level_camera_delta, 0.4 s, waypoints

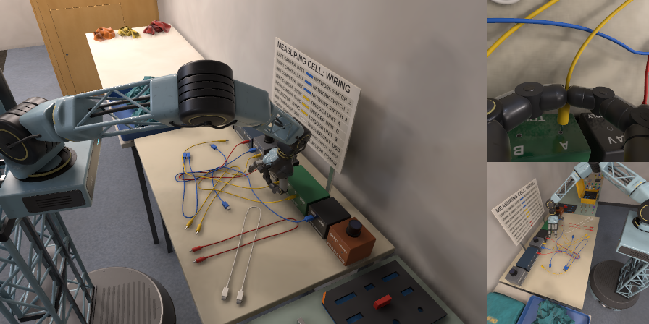R 110 871 969, -22 96 18, -50 -26 83, 0, tips 0 -13 158, 30 95 176, 0 8 160, -30 96 176. Base. Camera 909, 1 62 79, 100 -1 0

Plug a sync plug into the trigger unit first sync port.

R504498503500500500500t500507496i500500499m500489493r500500500 B500500500
